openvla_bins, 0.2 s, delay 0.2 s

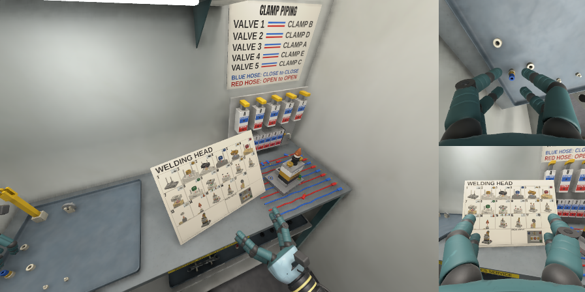R 113 231 447, -51 -59 63, 86 -32 40, 112, tips 19 -66 131, 19 66 131, -19 66 131, -19 -66 131. L -647 326 449, -1 86 52, 100 2 -1, 30, tips 19 23 131, 19 -23 131, -19 -23 131, -19 22 131. Base. Camera 1470, 0 -78 -62

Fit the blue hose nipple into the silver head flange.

128 128 128 128 128 128 255 128 128 128 128 128 128 128 128 128 128 128 128 128 128 128 128 128 128 68 128 128 128 128 128 128 128 128 128 128 128 128 128 128 128
